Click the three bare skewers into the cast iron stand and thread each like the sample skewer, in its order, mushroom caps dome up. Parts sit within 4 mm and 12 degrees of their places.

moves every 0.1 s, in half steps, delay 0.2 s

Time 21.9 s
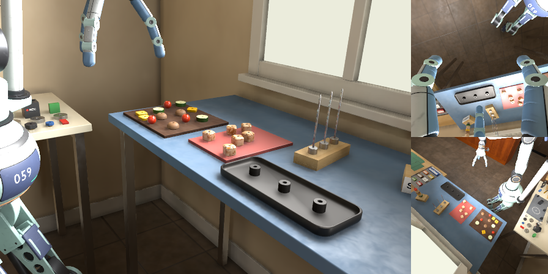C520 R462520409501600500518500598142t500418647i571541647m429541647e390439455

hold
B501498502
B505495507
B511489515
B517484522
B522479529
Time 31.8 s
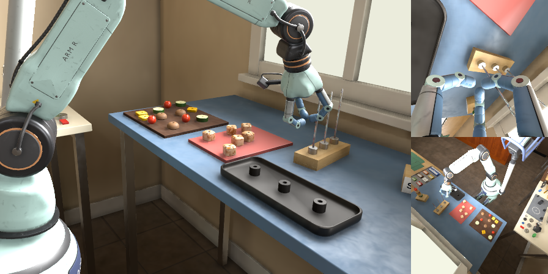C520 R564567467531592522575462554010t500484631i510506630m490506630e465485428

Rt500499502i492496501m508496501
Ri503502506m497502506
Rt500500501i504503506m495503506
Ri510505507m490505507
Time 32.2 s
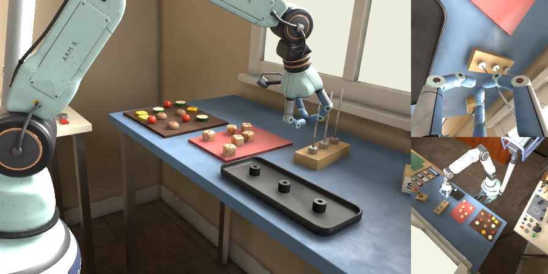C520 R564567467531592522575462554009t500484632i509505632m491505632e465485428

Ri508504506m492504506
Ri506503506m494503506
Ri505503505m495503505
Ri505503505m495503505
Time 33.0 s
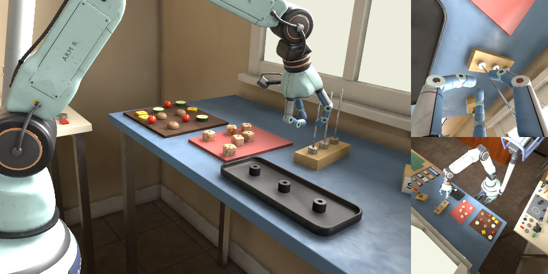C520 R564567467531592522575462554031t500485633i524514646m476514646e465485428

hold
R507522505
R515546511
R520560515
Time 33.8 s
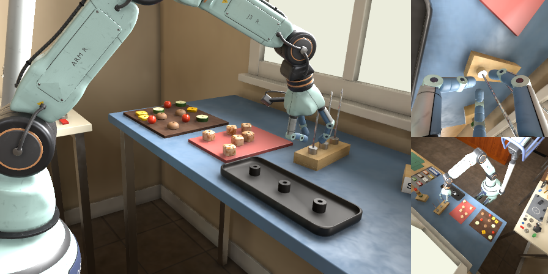C520 R569581471531593522575462554032t500484633i524514647m476514646e473491431

R505522504503500499500
hold
R500504500
hold
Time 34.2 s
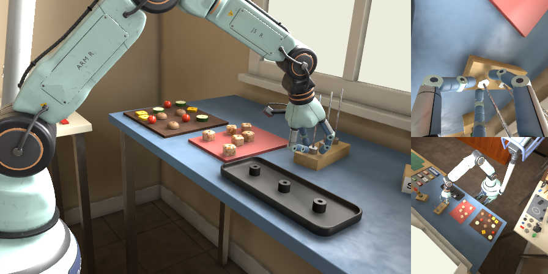C520 R570587472531592523575461554032t500484633i524514647m476514646e476493432

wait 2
Ri496498501m504498501
hold
Ri495497501m504498501
Ri494497499m506497500
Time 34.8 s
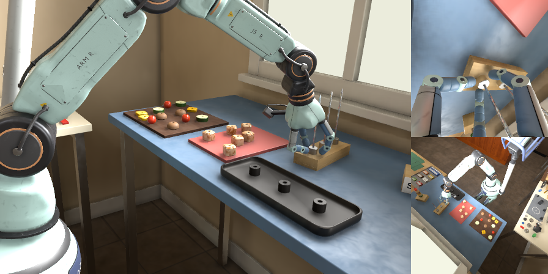C520 R570587472531592523575461554030t500484633i523513647m477513647e476493432

Ri494497499m506497499
Rm505497499
Ri494497498m507496498
Ri492496498m507496498
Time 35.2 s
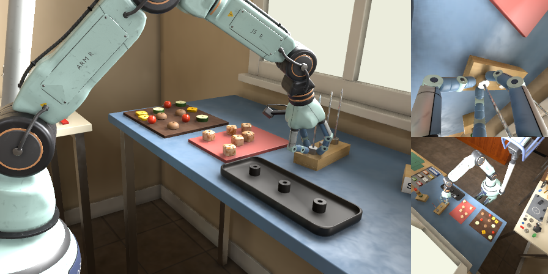C520 R570587472531592523575461554023t500484633i518510647m481511647e476493432

Ri491496497m508497498
Ri490497497m509497497
Ri489497496m511498496
Ri488498496m512498496
R501496498
R501476498
R499454497
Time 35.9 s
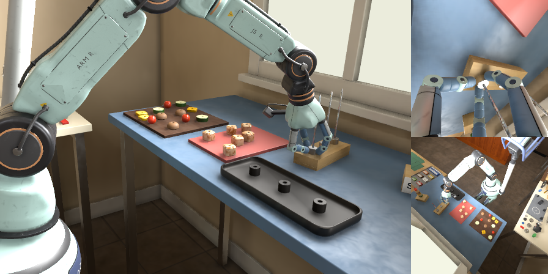C520 R570587472531592523575461554021t500484633i517509648m482509648e476493432

R495446482
R493454462
R489474432
R483490405
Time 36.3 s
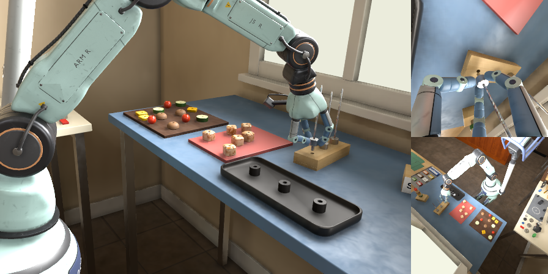C520 R570579470531592523575461554021t500484633i517509648m482509648e473490430

R478500392
R478502392
R480500393
R480500393
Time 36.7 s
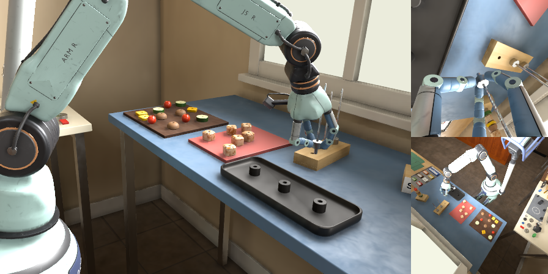C520 R566576451531592523575461554021t500484633i517509648m482509648e467485423

R480502393
R479502394
R482506411499502502500
R488508429
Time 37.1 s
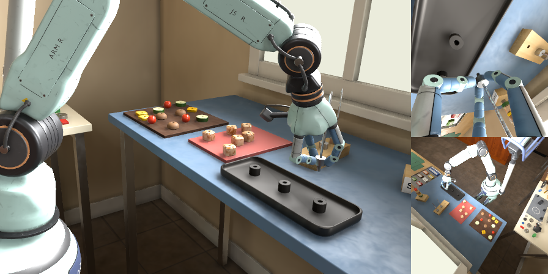C520 R561576424532592523575461554021t500484633i517509648m482509648e463482415

R491508452
R494508473
R498504490
R499502497
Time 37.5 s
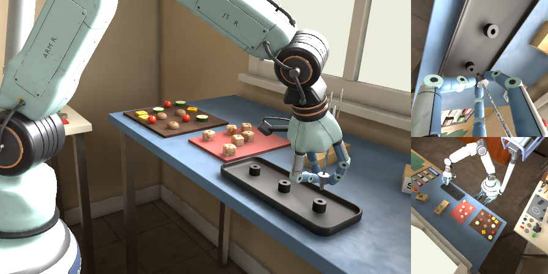C520 R559577411531592523575461553021t500484633i517509648m482509648e463482412

hold
hold
hold
R501510498
R501520498
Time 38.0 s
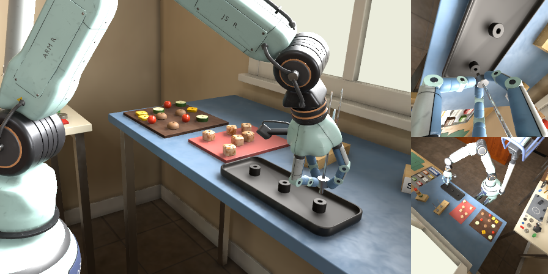C520 R559578410531592523575462553021t500484633i517509648m482509648e463482412

R500522500
R500516500
R500510500
R500508500
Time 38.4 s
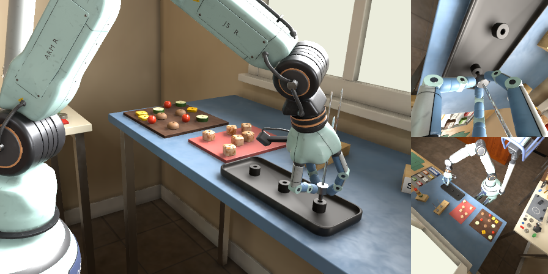C520 R559582410531592523575462553021t500484633i517509648m482509648e464482412

R500506500
hold
hold
hold
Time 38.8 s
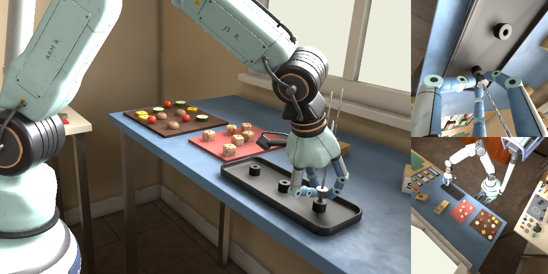C520 R559584410531592523575462553021t500484633i517509648m482509648e465483412

hold
R500504500
R500510500
R500512500
R500512500
R498512499
R498512499
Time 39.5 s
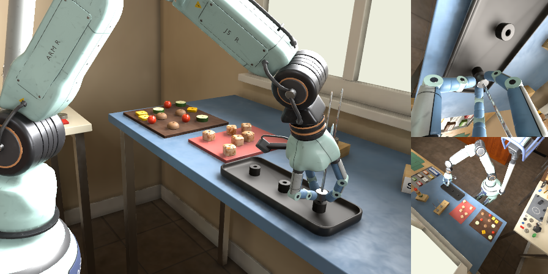C520 R559585410531592523575462553021t500484633i517509648m482509648e466483411

hold
R500506500
R500506500
hold
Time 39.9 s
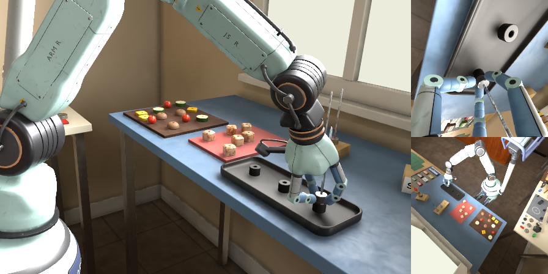C520 R559587410531592523575461553021t500484633i517509648m483510648e467484411

hold
R500502500
R500498500
R500496500
R500492500
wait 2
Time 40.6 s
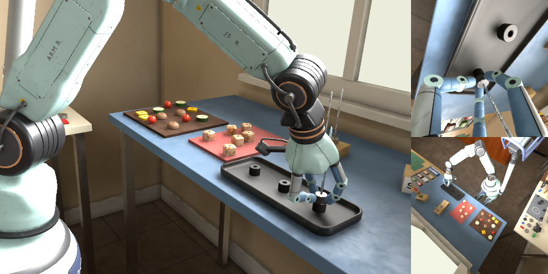C520 R559586410531592523575462553021t500484633i517509648m482509648e466484411

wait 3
Ri504503499m496503499
hold
Ri504503499m496503499
Ri506503500m494503500
Ri505503500
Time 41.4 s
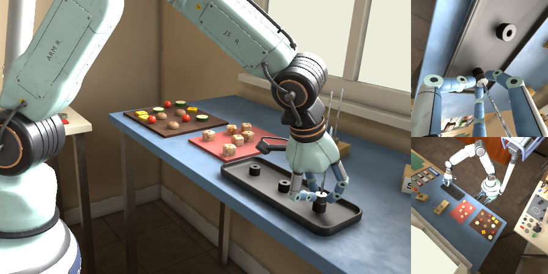C520 R559585410531592523575461553025t500484633i520511647m480511647e466483411

Ri503502500m497502500
hold
hold
hold
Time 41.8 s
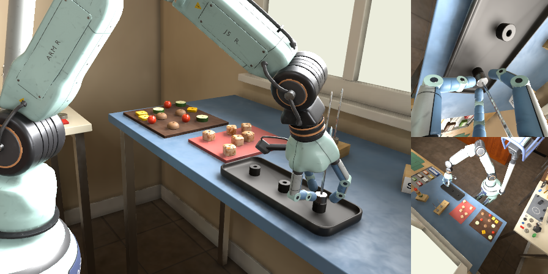C520 R559586410531592523575462553033t500484633i525514647m475514647e466483411

R476490485
R451478476
R436472502
R434478541
R452482575
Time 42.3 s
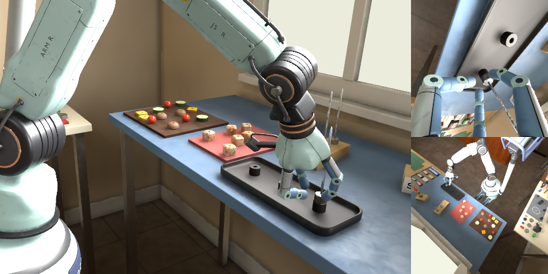C520 R552582407531592523575461553033t500484633i525514647m475514647e462481411

R476484594
R501486601499498502500
R521486601
R532486600
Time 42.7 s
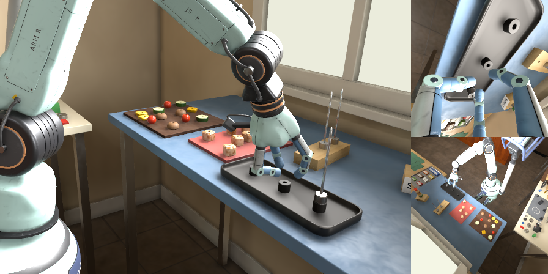C520 R544578427531592522575462554033t500484633i525514647m475514647e450475417

R535486599
R540486597
R548486594501498498500
R557486589
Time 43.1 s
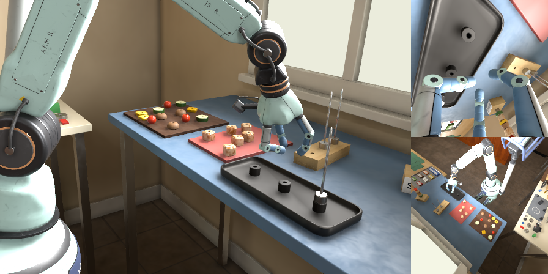C520 R551575449530593522575463554033t500484633i525514647m475514647e455478422

R561486584
R569488581
R572490575
R562496562
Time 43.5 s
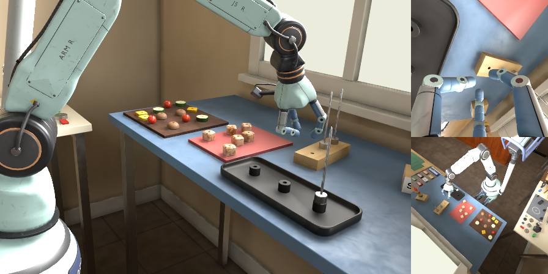C520 R564572467531593522575462555033t500484633i525514647m475514647e467486428

R550500544
R535502529
R521502516
R508502506
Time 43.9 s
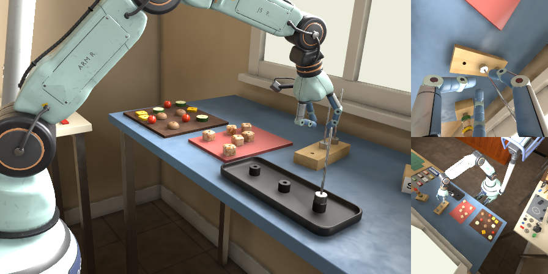C520 R576572478530593522575462555033t500484633i525514647m475514647e477495434

R502500501
hold
hold
hold
R505518502
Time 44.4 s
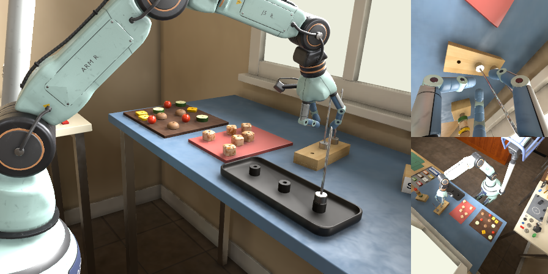C520 R577572479531592522575462555033t500484633i525514647m475514647e478496435

R508538506
R512548508
R510548507
R508540506
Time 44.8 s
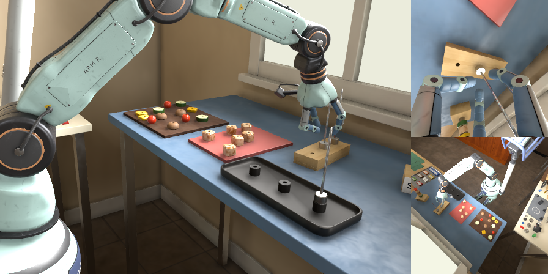C520 R578577480531592522575462555033t500484633i525514647m475514647e479497435

R507532505
R505522504
R501516503
R500508500
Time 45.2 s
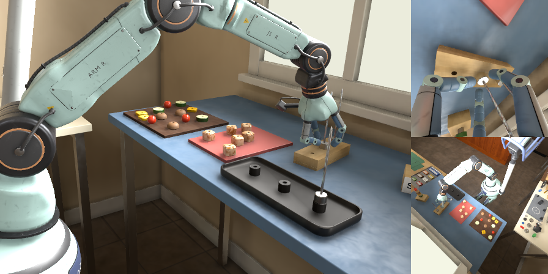C520 R580585481531592522575462555033t500484633i525514647m475514647e483501437

R500502500
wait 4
R500498500
hold
hold
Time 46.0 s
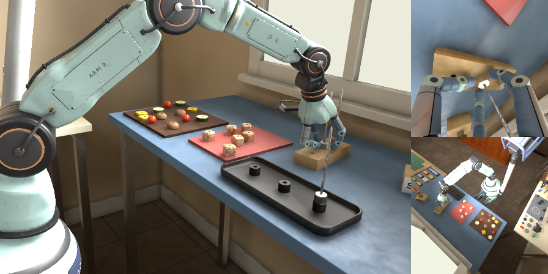C520 R580587481531592522575462555033t500484633i525514647m475514647e483502437

hold
Ri494497500m505498500
hold
Ri494497500m505497500
Ri494497499m506497500
Rm506497499
